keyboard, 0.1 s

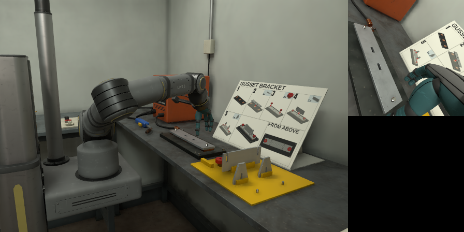R 112 247 912, -1 100 2, 57 -1 82, 70, tips 13 -2 105, 17 81 106, 3 81 106. Base. Camera 336, 0 21 98, 100 -1 0

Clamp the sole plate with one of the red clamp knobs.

> d8 s20 q5
